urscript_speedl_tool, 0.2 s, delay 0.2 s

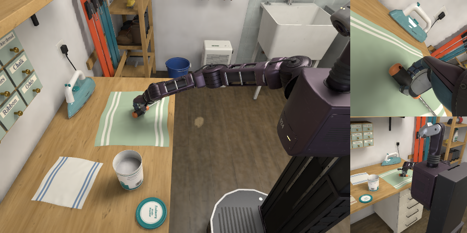R -177 766 835, -4 100 9, -81 -9 58, 27, tips 13 18 104, 17 58 106, 3 57 105, -11 53 103, -24 53 92. Camera 786, 0 69 72, 100 0 0

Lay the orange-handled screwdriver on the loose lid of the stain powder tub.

speedl(in_tool([0.001, -0.006, -0.087, 0.00, 0.00, 0.00]), a=5)
rq_move(218)
set_thumb([0.000, 0.000, 0.000])
set_index([0.000, 0.000, 0.000])
set_middle([0.000, 0.000, 0.000])
set_ring([0.000, 0.000, 0.000])
set_little([0.000, 0.000, 0.000])
